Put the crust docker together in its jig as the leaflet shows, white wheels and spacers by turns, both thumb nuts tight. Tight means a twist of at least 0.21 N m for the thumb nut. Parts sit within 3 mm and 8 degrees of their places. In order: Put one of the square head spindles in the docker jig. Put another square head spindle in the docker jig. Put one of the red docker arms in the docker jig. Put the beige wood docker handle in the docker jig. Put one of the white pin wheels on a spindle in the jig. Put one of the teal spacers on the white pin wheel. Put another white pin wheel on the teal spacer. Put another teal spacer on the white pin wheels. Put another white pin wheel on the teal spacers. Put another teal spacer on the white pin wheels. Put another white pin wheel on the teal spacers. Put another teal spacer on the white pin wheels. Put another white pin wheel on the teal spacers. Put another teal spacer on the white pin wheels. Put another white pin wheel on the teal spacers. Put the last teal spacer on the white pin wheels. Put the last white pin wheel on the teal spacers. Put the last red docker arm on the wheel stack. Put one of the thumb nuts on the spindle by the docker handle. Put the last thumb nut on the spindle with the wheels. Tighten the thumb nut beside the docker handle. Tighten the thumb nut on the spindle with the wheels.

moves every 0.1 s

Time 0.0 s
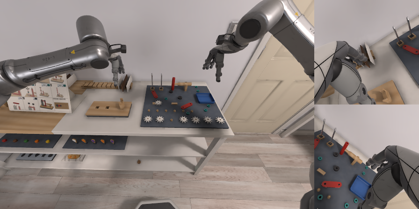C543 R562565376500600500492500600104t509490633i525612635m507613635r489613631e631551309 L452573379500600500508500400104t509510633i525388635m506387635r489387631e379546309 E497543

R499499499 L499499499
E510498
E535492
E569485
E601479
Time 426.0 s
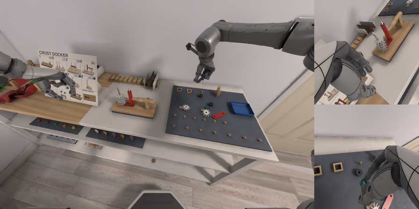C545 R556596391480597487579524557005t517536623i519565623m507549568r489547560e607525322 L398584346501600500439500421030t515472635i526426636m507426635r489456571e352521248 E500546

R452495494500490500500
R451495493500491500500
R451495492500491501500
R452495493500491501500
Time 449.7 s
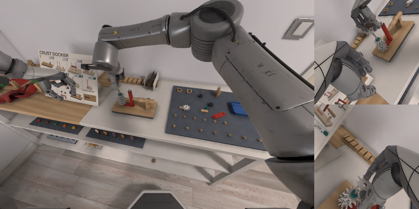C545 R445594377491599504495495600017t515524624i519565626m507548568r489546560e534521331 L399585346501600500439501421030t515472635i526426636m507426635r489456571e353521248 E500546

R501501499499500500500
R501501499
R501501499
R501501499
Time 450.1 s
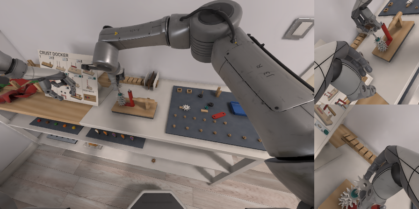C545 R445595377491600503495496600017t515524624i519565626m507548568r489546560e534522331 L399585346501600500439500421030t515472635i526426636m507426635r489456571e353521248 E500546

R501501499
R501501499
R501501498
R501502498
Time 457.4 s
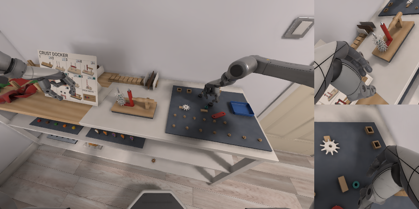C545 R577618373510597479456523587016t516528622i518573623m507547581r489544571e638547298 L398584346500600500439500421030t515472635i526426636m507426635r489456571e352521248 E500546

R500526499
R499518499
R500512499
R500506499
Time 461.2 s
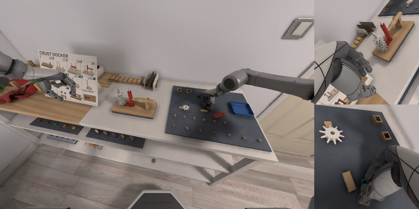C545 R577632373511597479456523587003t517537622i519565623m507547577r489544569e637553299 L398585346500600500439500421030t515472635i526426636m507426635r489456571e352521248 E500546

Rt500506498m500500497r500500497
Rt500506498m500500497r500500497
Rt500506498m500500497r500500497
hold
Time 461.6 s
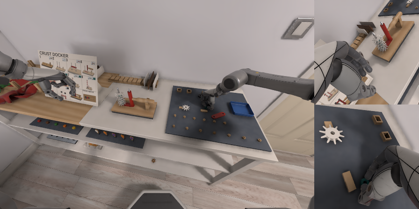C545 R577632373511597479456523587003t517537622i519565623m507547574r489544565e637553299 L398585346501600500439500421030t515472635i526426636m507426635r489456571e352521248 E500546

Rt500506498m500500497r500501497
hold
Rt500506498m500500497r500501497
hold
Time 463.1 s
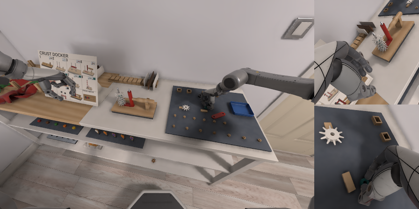C545 R576631373511597479456523587004t517537622i519565623m507548569r489546560e637553299 L398585346501600500439500421030t515472635i526426636m507426635r489456571e352521248 E500546

R501498499
R501497499
hold
R500497499
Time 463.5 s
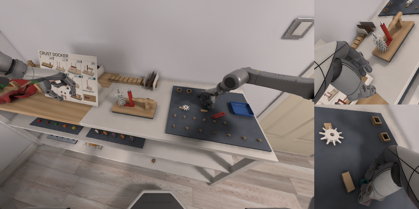C545 R577630373511597479456523587004t517537622i519565623m507548569r489546560e637552299 L398585346500600500439500421030t515472635i526426636m507426635r489456571e352521248 E500546

R500496499
R500496499
R500497499
hold
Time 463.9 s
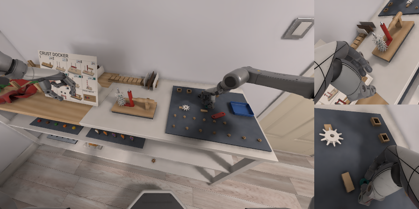C545 R576629373511597479456523587004t517537622i519565623m507548569r489546560e638552299 L398585346500600500439500421030t515472635i526426636m507426635r489456571e352521248 E500546

hold
hold
R500497499
R499494499500501500500
R498488500500502500500
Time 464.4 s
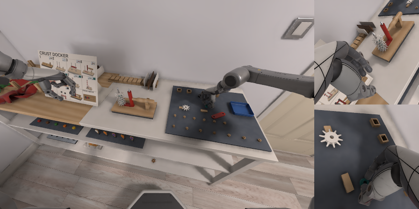C545 R576628373510597479457523587004t517537622i519565623m507548569r489546560e637551299 L398585346500600500439500421030t515472635i526426636m507426635r489456571e352521248 E500546

R496484500500502500500
R495479499500502500500
R494474499500503500500
R491469500500504500500
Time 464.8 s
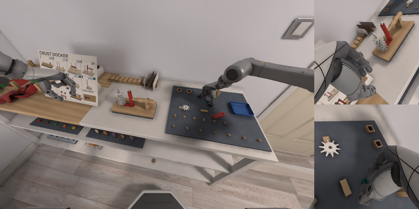C545 R574619373509597479460523589004t517537622i519565623m507548569r489546560e637547299 L398585346500600500439500421030t515472635i526426636m507426635r489456571e352521248 E500546

R487466500500505500500
R481464501500505500500
R475463502500505500500
R467466501500506500500e482483519
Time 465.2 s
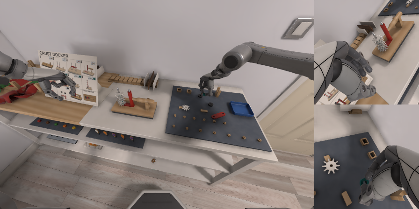C545 R565604374508597479467523592004t517537622i519565623m507548569r489546560e634541303 L398585346500600500439500421030t515472635i526426636m507426635r489456571e352521248 E500546

R461471501500507500500
R456479501500508500500
R453486501500508500500
R451491500500507499500
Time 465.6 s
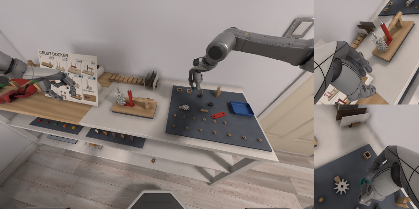C545 R546596375505597478478523595004t517537622i519565623m507548569r489546560e624536312 L398584346500600500439500421030t515472635i526426636m507426635r489456571e352521248 E500546

R451493500500507499500
R452494500500507500500
R452495500500506501500
R452495501500506500500
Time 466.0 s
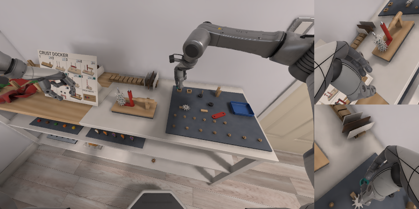C545 R525594375503597477487524596004t517537622i519565623m507548569r489546560e609534324 L398584346500600500439500421030t515472635i526426636m507426635r489456571e352521248 E500546

R452496501500506500500
R451496500501506500500
R450495500501506500500
R450494500501506500500
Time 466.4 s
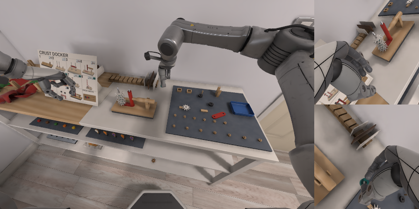C545 R504592375502597476496524597004t517537622i519565623m507548569r489546560e590532332 L399584346500600500439500421030t515472635i526426636m507426635r489456571e352521248 E500546

R451494501501506501500t500506498m500501499r500501500
R451495501501506501500
R452495500500506500500
R452495500500506500500
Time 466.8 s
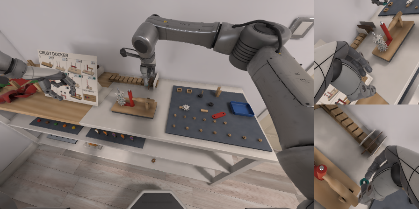C545 R483590376500597476505524597004t517537622i519565623m507549568r489547560e569531336 L399584346500600500439500421030t515472635i526426636m507426635r489456571e352521248 E500546

R452495500501506501500
R453495500501506501500t500506498
R456495500501506500500
R459495499501505500500
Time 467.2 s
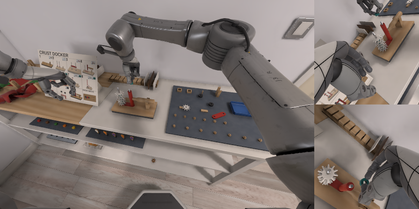C545 R463588376498597476513524596004t517537622i519565623m507549568r489547560e548530336 L399584346500600500439500421030t515472635i526426636m507426635r489456571e353521248 E500546

R462495499501505501500t500506498
R467496500501505501500t500506498
R471497500501504501500t500506498
R478502499501503500500t500506498
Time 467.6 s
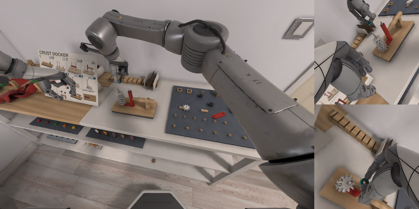C545 R449587376496597476519524595004t517537622i519565623m507549568r489547560e531530332 L399584346500600500439500421030t515472635i526426636m507426635r489456571e353521248 E500546

R484507499501502500500t500506498
R492510500t500506497
R498511500t500506497
R501509499t500506498
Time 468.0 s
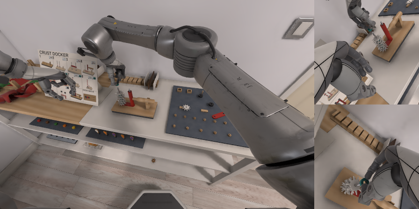C545 R446592376496597477521524595004t517537622i519565623m507549568r489547560e525533330 L399584346501600500439500421030t515472635i526426636m507426635r489456571e353521248 E500546

R501506499t500506498
Rt500506498
R501500498t500506498
Rt500506498
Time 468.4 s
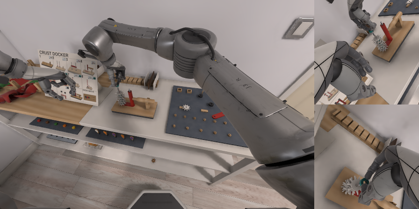C545 R446593376496597477520523595004t517537622i519565623m507549568r489547560e525533331 L399584346501600500439501421030t515472635i526426636m507426635r489456571e353521248 E500546

Rt500506498
Rt500506498
Rt500506498
Rt500506498
R502499498t500506498
Rt500506498
R502499499t500506498
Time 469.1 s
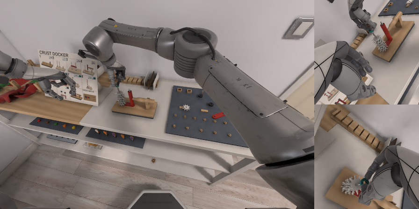C545 R446593376496597477520523595004t517537622i519565623m507549568r489547560e525533331 L399584346501600500439501421030t515472635i526426636m507426635r489456571e353521248 E500546

Rt500506498
Rt500506498
Rt500506498
R501500499501500501500t500506498
R501501499t500506498
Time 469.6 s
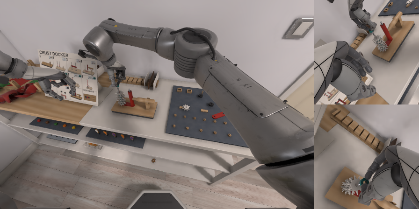C545 R446593376495597477520523595004t517537622i519565623m507549568r489547560e526534331 L399584346501600500439501421030t515472635i526426636m507426635r489456571e353521248 E500546

R501502498501500501500t500506498
Rt500506498
R501501499501500500500t500506498
Rt500506498
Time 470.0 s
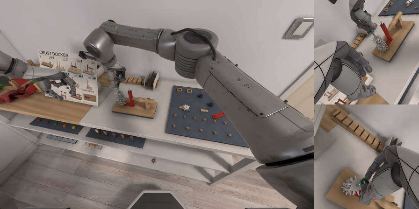C545 R446594376495597478520522595004t517537622i519565623m507549568r489547560e526534331 L399584346501600500439501421030t515472635i526426636m507426635r489456571e353521248 E500546

R501501499t500506498
R501501498t500506498
R501501498t500506497
R501501499t500506497
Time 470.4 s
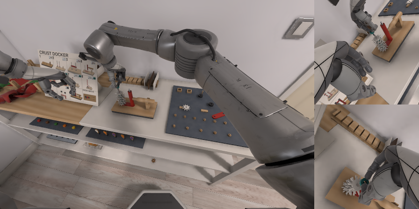C545 R446595376495598479520522595004t517537622i519565623m507549568r489547560e526534331 L399584346501600500439501421030t515472635i526426636m507426635r489456571e353521248 E500546

R501502499t500506498
R502502499t500506498
R502502499t500506498
R502501499t500506498
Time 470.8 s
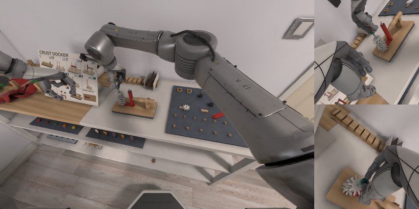C545 R446596376495598479520522595004t517537622i519565623m507549568r489547560e526535331 L399584346501600500439501421030t515472635i526426636m507426635r489456571e353521248 E500546

R501502499t500506498
Rt500506498
Rt500506498
Rt500507498
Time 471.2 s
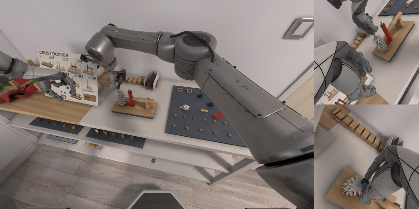C545 R446597376495598479520522595004t517537622i519565623m507549568r489547560e526535331 L399584346501600500439501421030t515472635i526426636m507426635r489456571e353521248 E500546

Rt500507498
Rt500506498
R501500498t500506497
Rt500506497
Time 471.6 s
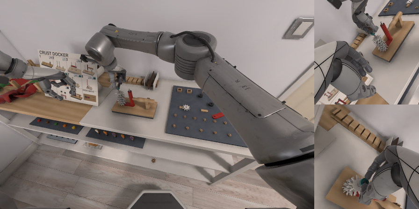C545 R446597376495598479520522595004t517537622i519565623m507549568r489547560e526535331 L399584346501600500439501421030t515472635i526426636m507426635r489456571e353521248 E500546

R501501498t500506497
R502502498t500506498
Rt500506498
R501501499t500506498
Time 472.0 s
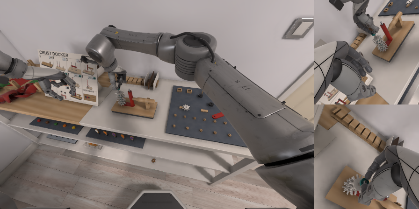C545 R446598376495598479520522595004t517537622i519565623m507549568r489547560e526536332 L399584346501600500439501421030t515472635i526426636m507426635r489456571e353521248 E500546

R501501499t500507498
Rt500507498
Rt499506498i500495499
Rt499506497
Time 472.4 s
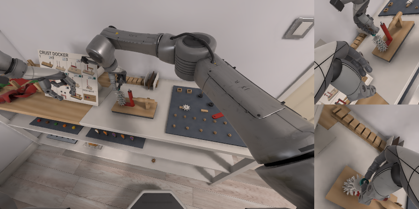C545 R446599376495598479520522595004t517537623i519565623m507549568r489547560e526536331 L399584346501600500439501421030t515472635i526426636m507426635r489456571e353521248 E500546

Rt500506497
Rt500506497i501495498
Rt499506498
Rt500503499i501497499
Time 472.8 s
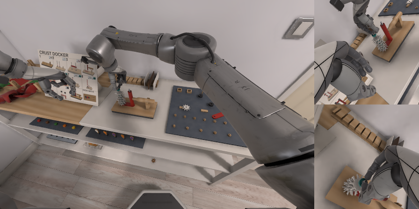C545 R446599376495598479520522595000t518540621i519563623m507549568r489547560e526536332 L399584346501600500439501421030t515472635i526426636m507426635r489456571e353521248 E500546

Rt500498501i500502501
Rt499497501i499503501
R501500499t499497501
Rt499497500i499502500
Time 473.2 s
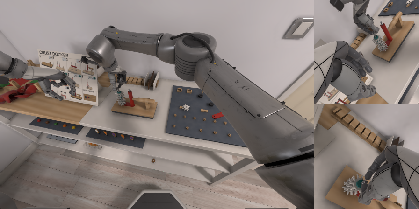C545 R446599376495598479520522595004t518537622i518566624m507549568r489547560e526536332 L399584346501600500439501421030t515472635i526426636m507426635r489456571e353521248 E500546

Rt499495500i499504500m500499505r500498504
Rt499492500i499507499m500498508r500499506
Rt498490500i499509499m500498508r500499506
Rt498489500i499510499m500500506r500499506
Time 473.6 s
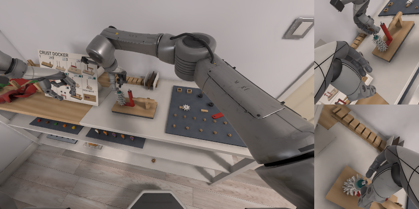C545 R446599376495598479520522595012t517531622i518571624m507547574r489545565e526536332 L399584346501600500439500421030t515472635i526426636m507426635r489456571e353521248 E500546

Rt498490500i499509500m500500505r500498505
hold
hold
Rr500500501
